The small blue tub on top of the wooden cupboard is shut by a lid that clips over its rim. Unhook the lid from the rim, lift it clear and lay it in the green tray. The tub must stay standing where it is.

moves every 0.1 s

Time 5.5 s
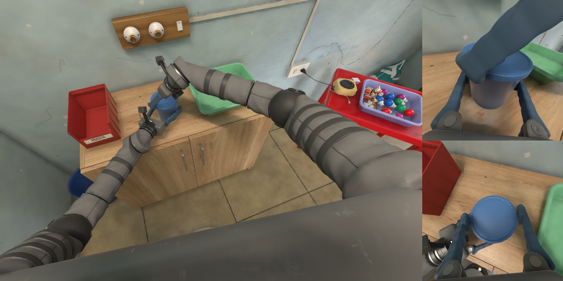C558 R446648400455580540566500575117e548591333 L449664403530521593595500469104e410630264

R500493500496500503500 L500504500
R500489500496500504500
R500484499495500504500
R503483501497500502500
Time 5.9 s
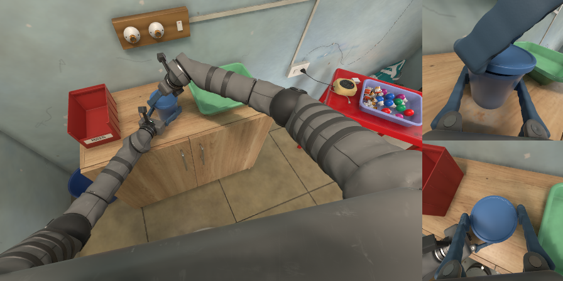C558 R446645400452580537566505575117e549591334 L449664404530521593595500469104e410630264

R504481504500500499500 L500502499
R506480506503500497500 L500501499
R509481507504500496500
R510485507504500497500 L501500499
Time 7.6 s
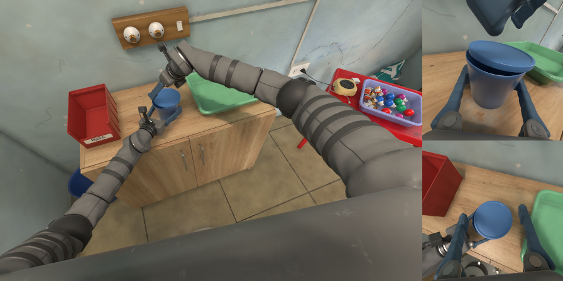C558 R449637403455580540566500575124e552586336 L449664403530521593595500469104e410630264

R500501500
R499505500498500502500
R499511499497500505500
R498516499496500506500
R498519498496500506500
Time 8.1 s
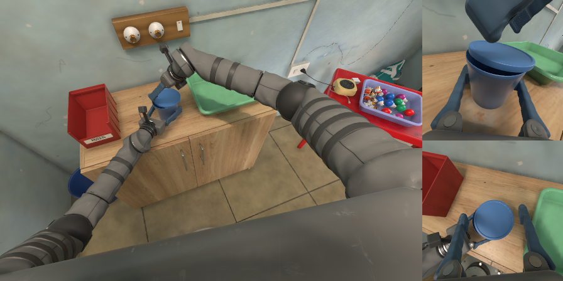C558 R449640402452579538566505575124e552588335 L449664403530521593595500469104e410630264

R498518499
R498516499
R499514499
R499512500
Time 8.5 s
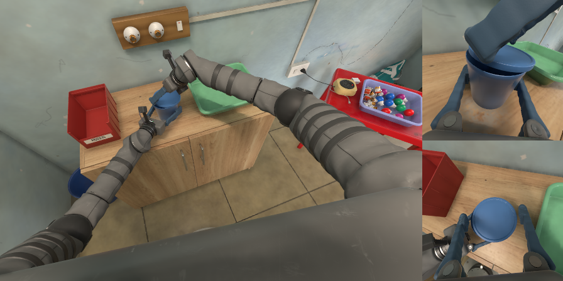C558 R448645402449578536566509575124e552591334 L449664403530521593595500469104e410630264

hold
hold
hold
hold
R500500500500500500476
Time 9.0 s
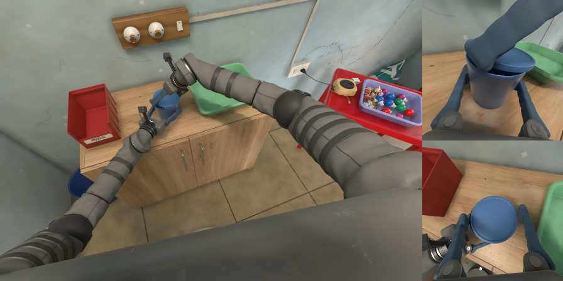C558 R448647402449578536566509575124e551592333 L449664403530521593595500469104e410630264

hold
hold
hold
hold
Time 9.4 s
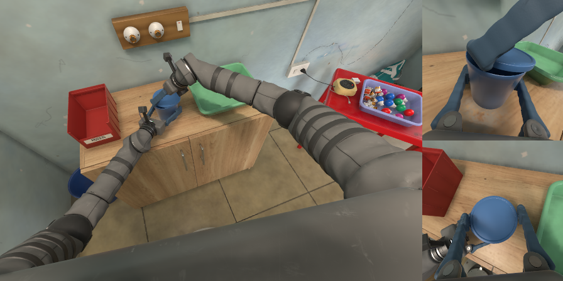C558 R448647402449578536566509575117e551592333 L449664403530521593595500469104e410630264

hold
R500499500
R501494500
R501488500501500499500
R501482501502500497500
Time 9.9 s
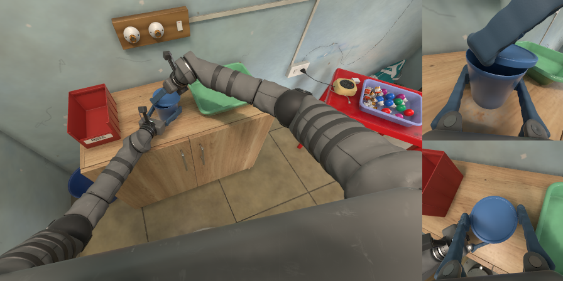C558 R448645402449578536566508575117e552592333 L449664403530521593595500469104e410630264

R501479500503500495500
R500481501504500494500
R500485500503500494500
R500492500502500496500
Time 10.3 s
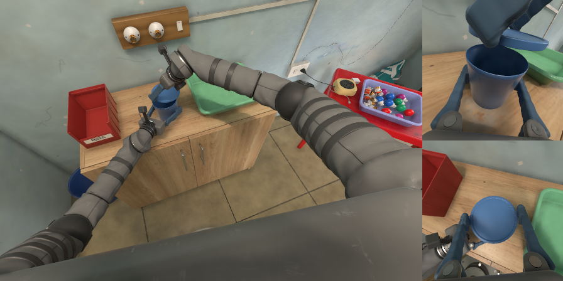C558 R449639402454580539566501575117e552587335 L449664403530521593595500469104e410630264

hold
hold
hold
R510501505500502500500 L500500500500500500520
R521502511500504500500
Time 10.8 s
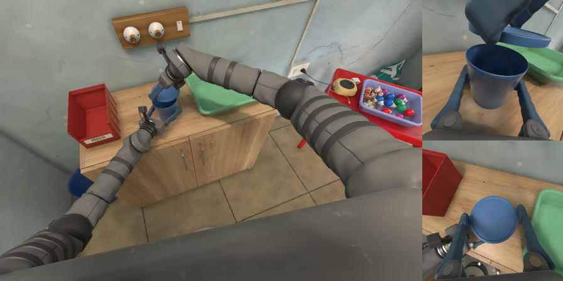C558 R449639402455580540566500575117e551586336 L449664403530521593595500469104e410630264

R537505520500507500500
R548507526500509500500
R557508530500510500500
R561509532500511500500 L499500498
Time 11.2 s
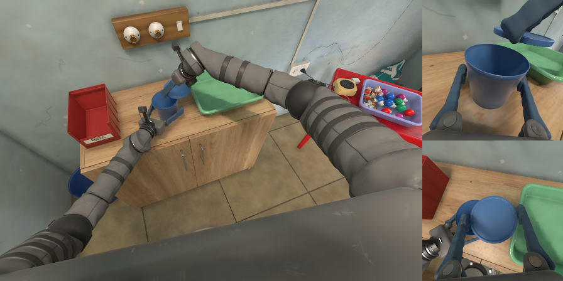C558 R463641410459580544573500569117e560587336 L449664403530521593595500469124e410630264

R562508533500512500500 L497498490
R562508533500512500500 L493496479
R563508533500512500500 L489492465
R563509532501512500500 L485489455
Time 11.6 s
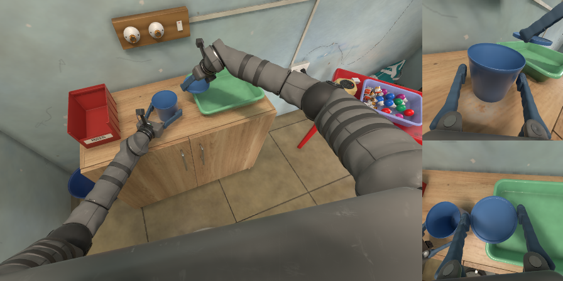C558 R483643421465580549581500558117e569587335 L447663398530521593595500469124e411633257

R562512532501512500500 L483485450
R559516531501511500500 L483480449
R554524528500511499500 L485474452
R547532525500510499500 L486469456
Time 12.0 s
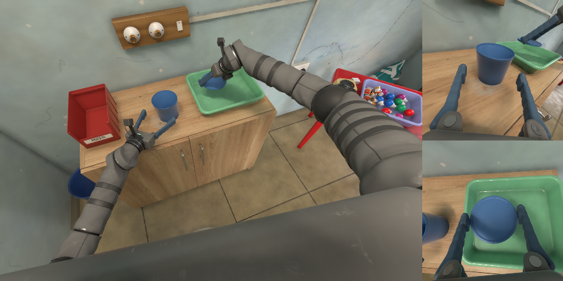C558 R502648431471580553588500548117e575588333 L442657382530521593595500469124e410637238

R535542518500508499500 L488470464
R523549512501506500500 L491475472
R513548506501504500500 L495484483
R507542503501503500500
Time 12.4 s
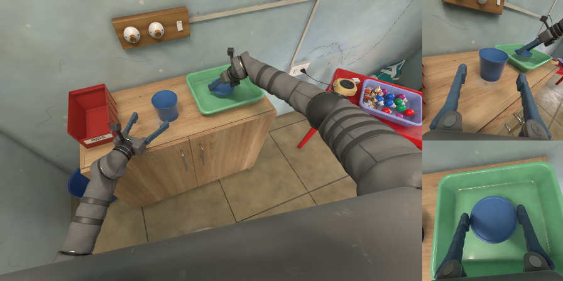C558 R512663436475580555591500541117e572593331 L438649371530521593595500470124e410638228

R503530502
R501522500
R500512500
hold
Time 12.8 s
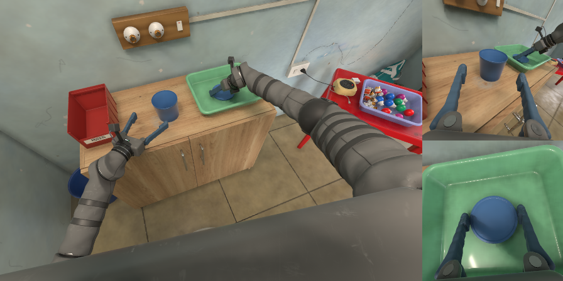C558 R513671436476580556592500540117e568596330 L438648371530521593595500469124e409638227

hold
hold
hold
R500500500499500500515
hold
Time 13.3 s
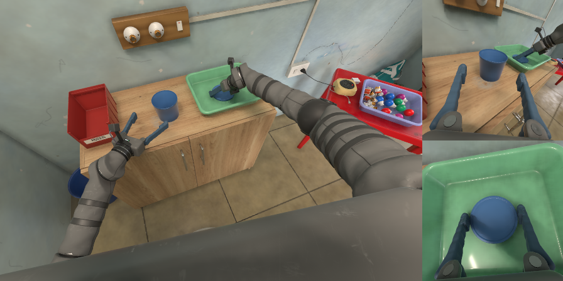C558 R513671436476580555592500539117e568597330 L438648371530521593595500469124e409638227

hold
hold
hold
hold
R500495499
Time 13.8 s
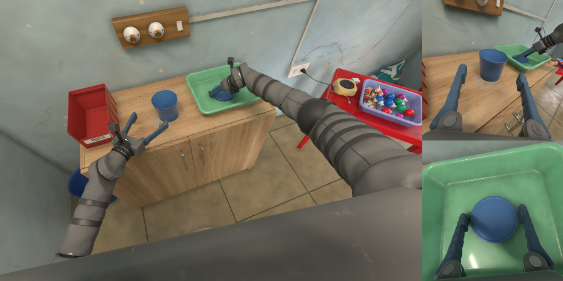C558 R513671436476580555592500539124e568596330 L438648371530521593595500469124e409638227

R501487498
R503476495
R504466492
R506458488
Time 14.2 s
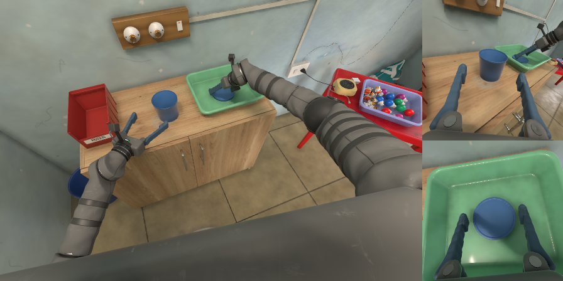C558 R513665435476580555592500539124e573595330 L438648371530521593595500469124e409637227

R508451483
R509448478500500500500
R510448476e539483495
R509453478
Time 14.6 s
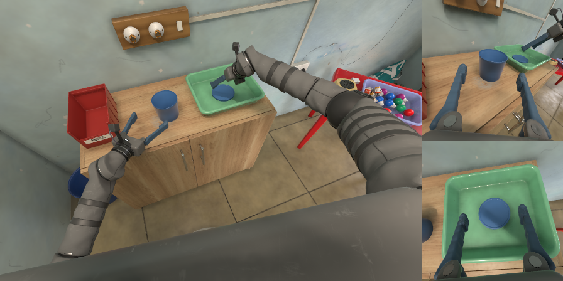C558 R516649429477579556592499539124e586589329 L438648371530521593595500469124e409637227

R508463482
R505475488
R503486493
hold
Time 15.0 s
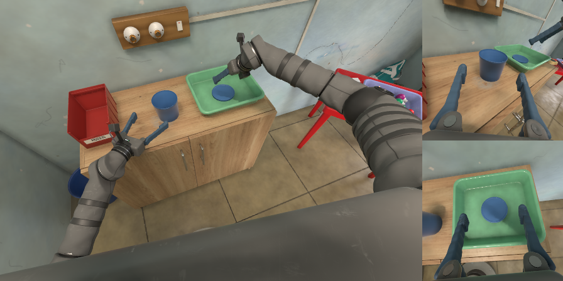C558 R518639424477580556592500539124e592585328 L438648371530521593595500469124e409637227

R500498499
hold
hold
hold
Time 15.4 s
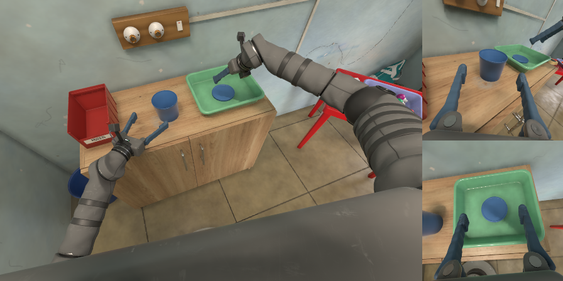C558 R518639424476580556592500539124e593585328 L438648371530521593595500469124e409638227

hold
hold
hold
hold
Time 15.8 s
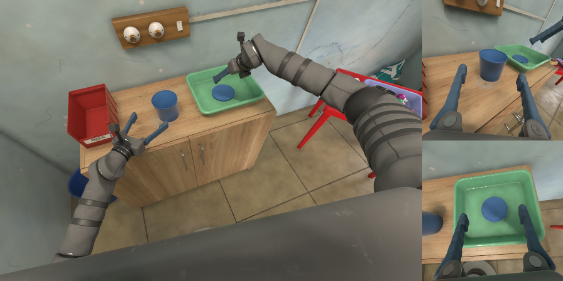C558 R518639424476580556592500539124e593585328 L438648371530521593595500469124e409638227

done
